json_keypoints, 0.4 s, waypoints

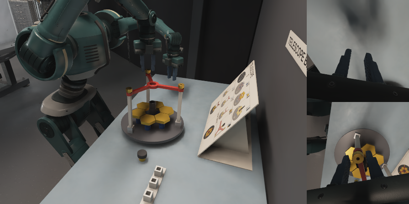R 305 87 1038, 2 -1 -100, 86 52 1, 33. L 357 318 911, 0 0 -100, 87 -50 0, 28. Base. Camera 622 -753 1382, -28 82 -50, 94 33 1
{"right": {"points": [301.9, 87.8, 1158.1, 281.7, 72.9, 1037.7, 327.4, 100.4, 1038.5]}, "left": {"points": [357.5, 317.9, 1030.8, 378.4, 306.0, 910.8, 336.4, 330.0, 910.8]}, "base": [0.0, 0.0, 0.000]}

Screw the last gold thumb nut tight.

{"right": {"points": [302.3, 87.7, 1157.0, 284.8, 69.3, 1036.7, 324.8, 104.6, 1037.3]}, "left": {"points": [358.1, 318.0, 1030.7, 378.9, 306.2, 910.7, 337.0, 330.1, 910.8]}, "base": [0.0, 0.1, 0.000]}
